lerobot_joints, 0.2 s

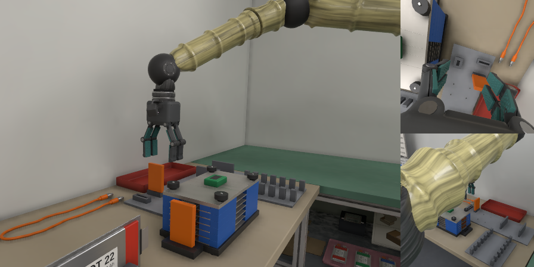R joints 105 17 48 73 -62 -60 -30, 896 -77 974, 0 0 -100, 96 -28 0, 80. Torso joints 775. Base. Camera 596 612 1130, 27 -96 -13, -96 -27 3
{"j1.pos": 104.9, "j2.pos": 16.8, "j3.pos": 48.0, "j4.pos": 73.4, "j5.pos": -62.4, "j6.pos": -60.1, "j7.pos": -29.7, "grip.pos": 71, "t1.pos": 774.9, "forward.pos": 0.0, "left.pos": 0.0, "turn_left.pos": 0.0}

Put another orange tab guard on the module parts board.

{"j1.pos": 106.3, "j2.pos": 14.6, "j3.pos": 48.1, "j4.pos": 77.0, "j5.pos": -62.5, "j6.pos": -59.2, "j7.pos": -25.0, "grip.pos": 71, "t1.pos": 774.3, "forward.pos": 0.0, "left.pos": 0.0, "turn_left.pos": 0.0}
